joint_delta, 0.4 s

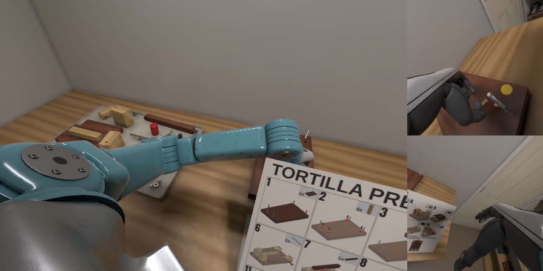R joints 106 56 -44 117 85 -116 54, 421 -278 383, 0 0 -100, 100 0 0, 96, tips 15 -12 123, 21 106 124, 4 106 125. L joints 51 33 -48 107 28 -84 51, 551 157 43, 1 -7 -100, -100 0 -1, 9, tips 17 -29 106, 18 -63 108, 6 -44 74. Torso joints 293. Base. Head 50 40. Camera 129 65 497, 49 58 -65, 76 -65 0

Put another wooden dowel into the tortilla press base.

Rt500500500i500500500m500500500 L473512494523474515514498t500499500i500500500m499500500 B500500500
